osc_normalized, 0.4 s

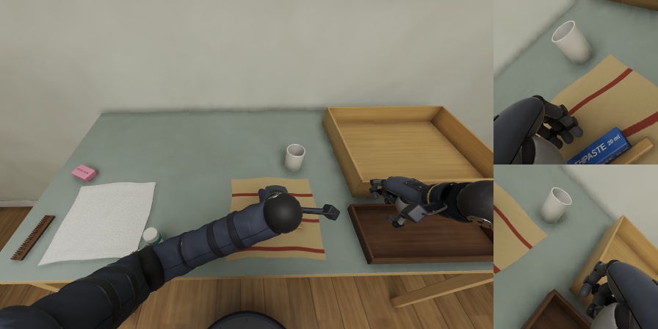R 400 -343 114, 1 0 -100, 98 19 1, 28, tips 16 17 106, 16 77 108, 6 44 74, -10 40 66, -21 39 60. L 425 -87 45, 0 -1 -100, -100 4 0, 38, tips 15 -20 124, 21 -73 125, 4 -73 125, -13 -74 122, -28 -76 109. Base. Head 0 49. Camera 128 0 594, 66 0 -75, 0 -100 0

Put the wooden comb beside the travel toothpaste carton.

[0.000, 0.000, 0.000, 0.000, 0.000, 0.000, 0.41, 0.000, 0.000, 0.000, 0.000, 0.000, 0.000, 0.000, 0.000, 0.000, 0.000, 0.000, 0.000, 0.000, 0.000, 0.000, 0.016, 0.120, 0.269, -0.003, -0.001, 0.111, 0.21, 0.000, 0.000, 0.000, 0.000, 0.000, 0.000, 0.000, 0.000, 0.000, 0.000, 0.000, 0.000, 0.000, 0.000, 0.000, 0.000, 0.000, 0.000, 0.000, 0.000]
